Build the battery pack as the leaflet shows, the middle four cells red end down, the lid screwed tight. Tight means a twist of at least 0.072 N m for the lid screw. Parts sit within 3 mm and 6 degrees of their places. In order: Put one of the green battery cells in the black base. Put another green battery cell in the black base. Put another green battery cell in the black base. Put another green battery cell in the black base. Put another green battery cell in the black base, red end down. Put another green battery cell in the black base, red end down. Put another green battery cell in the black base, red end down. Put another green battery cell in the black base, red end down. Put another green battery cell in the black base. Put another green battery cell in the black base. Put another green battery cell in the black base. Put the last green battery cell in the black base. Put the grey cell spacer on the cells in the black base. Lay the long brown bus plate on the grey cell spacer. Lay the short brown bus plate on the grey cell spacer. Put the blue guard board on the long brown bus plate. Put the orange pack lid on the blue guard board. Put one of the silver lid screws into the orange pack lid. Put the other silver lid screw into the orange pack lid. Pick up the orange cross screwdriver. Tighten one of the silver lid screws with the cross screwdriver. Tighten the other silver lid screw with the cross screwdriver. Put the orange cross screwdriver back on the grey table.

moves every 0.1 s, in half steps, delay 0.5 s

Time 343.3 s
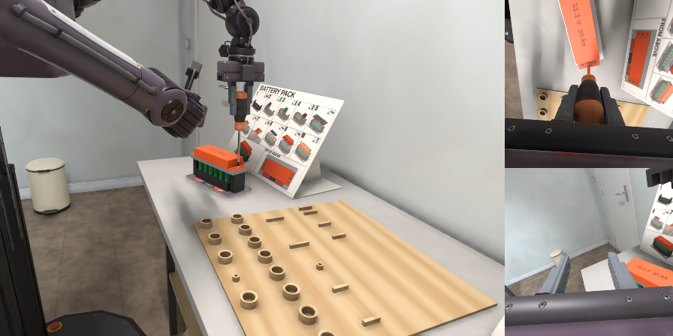C520 R455531449475509596594526522052e429483328 L493538465501600499590500543029e434442509

L498504502500556500500
L496504502500544498500e504506496
L496504502500540498500e506512501
L498504502500538498500
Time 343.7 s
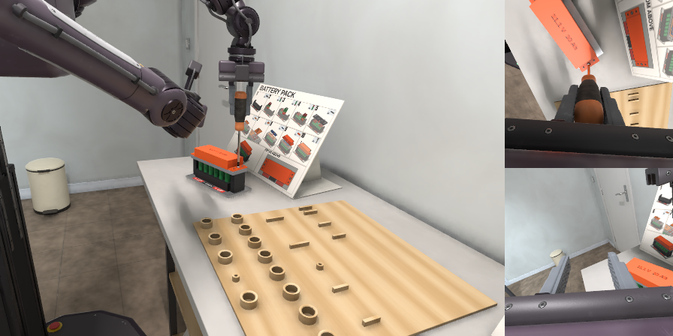C520 R455531449475509596594526522052e430483328 L493538465500600498600500501029e433439507

L498504502500538500500
L498504502500540500500e505508494
L496504502500540498500
L496504502500540498500
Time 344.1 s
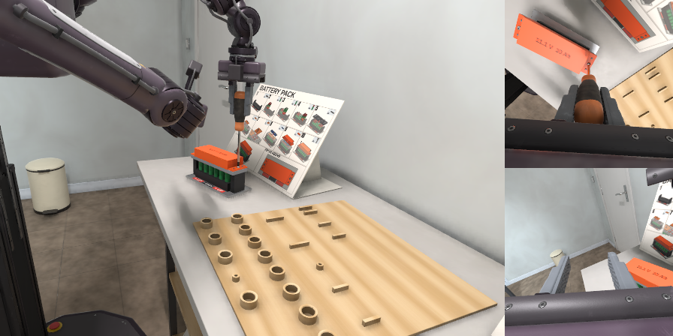C520 R455531449475509596594526522052e430483328 L493538464500600499591500459029e433439506

L498504502500540500500e502506496
L498504502500540500500
L498504502500542500500e504510498
L496504502500568498500e504510498
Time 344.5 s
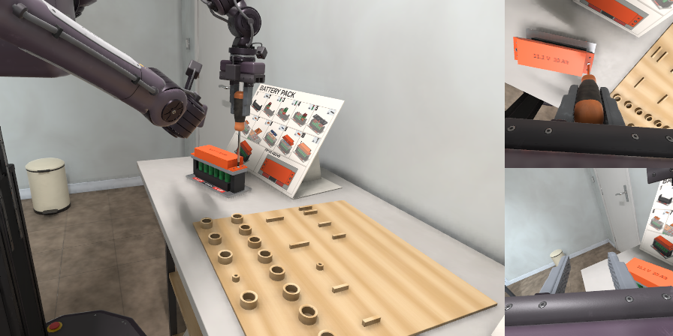C520 R455531449475509596594526522052e430483328 L493538464499600499576500435029e433439506

L496504502500594498500e504508496
L498504502498582500500e504510496
L498504502500556500500e504512496
L496504502500544500500
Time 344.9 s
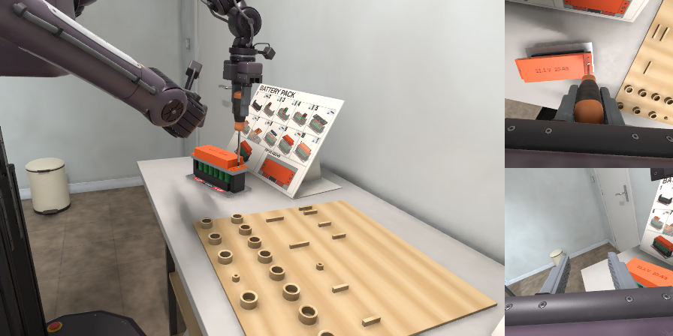C520 R455531449475509596594526522052e430483328 L493538464499600499554500416029e433439505

L496504502500540500500
L496504502498538500500e504508498
L496504502500540500500
L498498502500490500500e501500492
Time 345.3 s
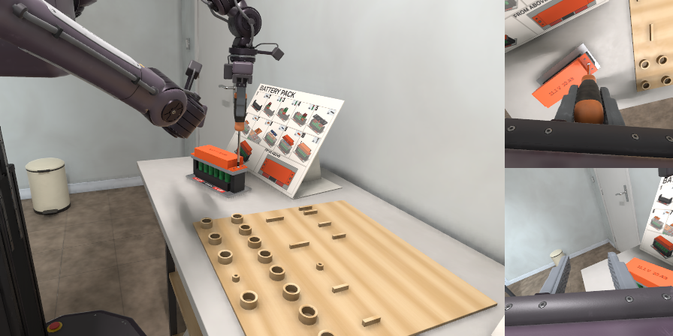C520 R455531449475509596594526522052e430483328 L493538465498600500501500400029e434440505

hold
hold
hold
hold
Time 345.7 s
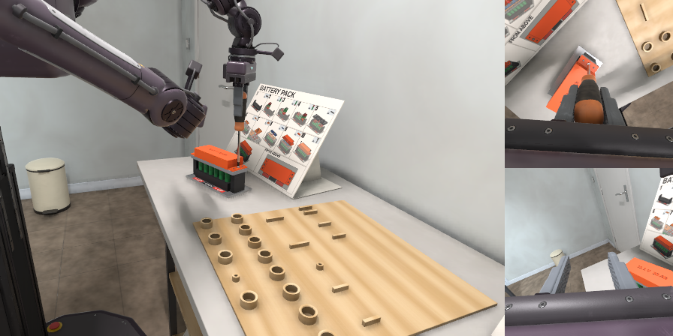C520 R455531449475509596594526522052e429483328 L493538464499600500472500404029e433440505

L496502502500518500500e504510500
L496504504498536500500
L496504504498542500500e502506498
L496504502500542500500e504512498
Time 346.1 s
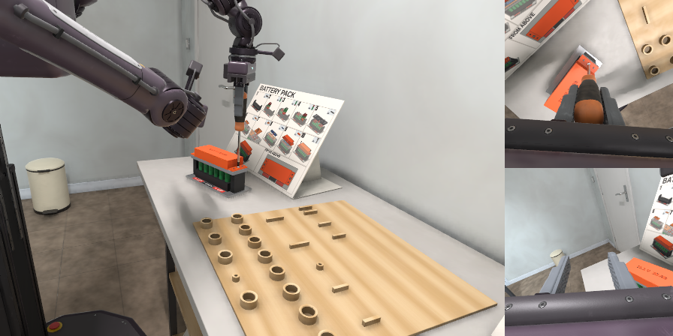C520 R455531449475509596594526522052e429483328 L493538464498600500480500402029e433439504

L496504502500544500500
L496504502500540500500
L496504502500526500500e504508496
hold
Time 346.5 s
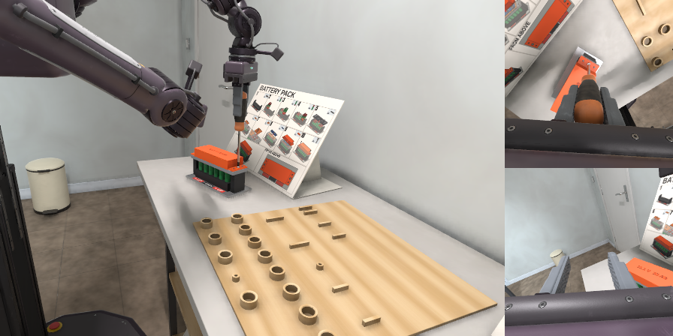C520 R455531449475509596594526522052e429483328 L493538465499600500464500407029e433439505

hold
hold
L496504502500540500500e500504498
L496504502500578500500e502506496
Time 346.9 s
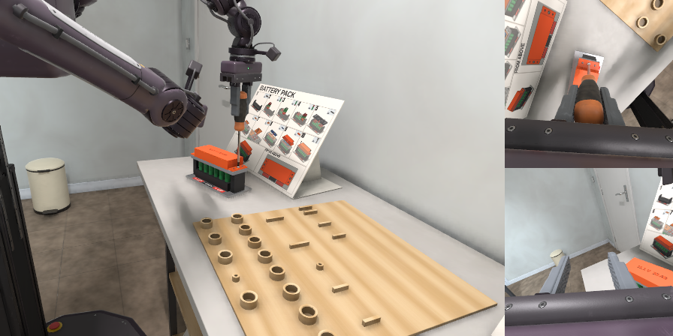C520 R455531449475509596594526522052e429483327 L492538465499600501438500421029e433439505

L496504502500592500500
L496504502500594500500e501502494
L496504502500594500500e504510500
L498498502500480500500e501502494
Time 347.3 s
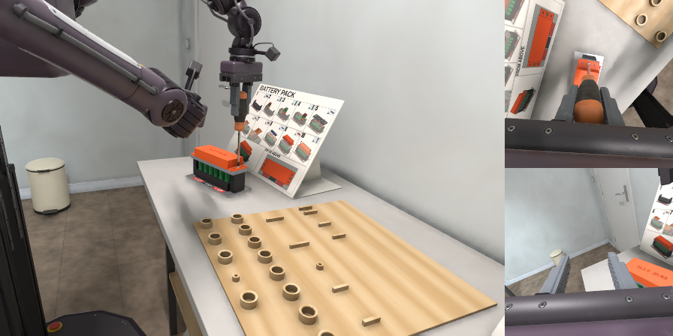C520 R455531449475509596594526522052e430483328 L493538465499600501434500425029e434440505

hold
hold
hold
hold
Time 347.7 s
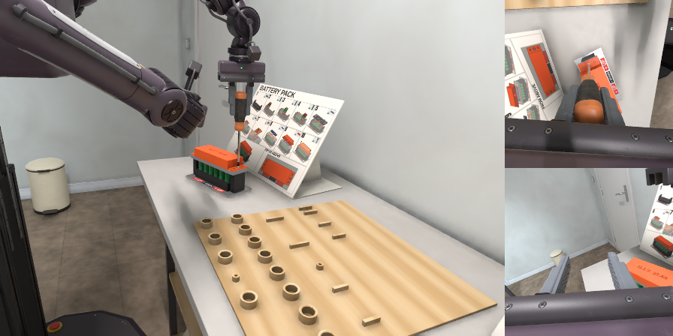C520 R455531449475509596594526522052e429483328 L492538465500600502401500483029e433439505

L496502502500516500500e506512501
L496504502500536500500
L496504504500542500500
L496504504500542500500e504510500
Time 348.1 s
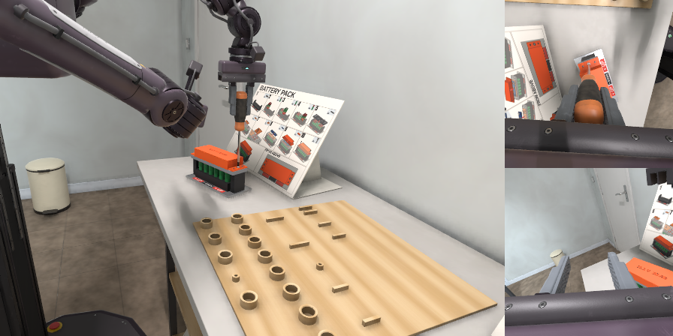C520 R455531449475509596594526522052e429483327 L493538465499600501406500466029e433439504

L496504502500544500500
L498498502500492500500e501500492
hold
hold
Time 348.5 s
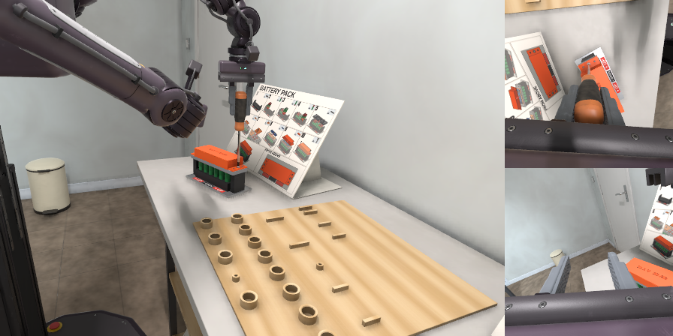C520 R455531449475509596594526522052e429483327 L493538465500600502401500483029e433439505

hold
hold
L498496502500494500500
L498492504498490500500
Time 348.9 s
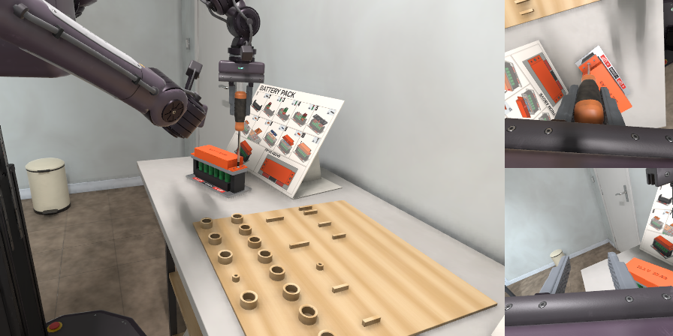C520 R455531449475509596594526522052e430483328 L493538465500600502400500490029e433439505

L498492502500506500500
L498494502500522500500
L496494502500510500500
L496492502500494500500
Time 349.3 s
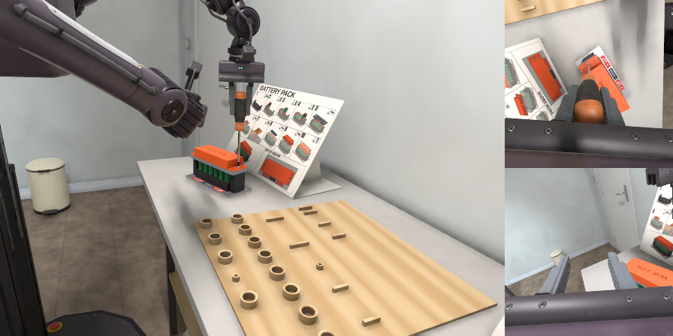C520 R455531449475509596594526522052e429483328 L493538465500600502401500489029e433439505

L496488502500492500500
L496482502
L496486502
hold
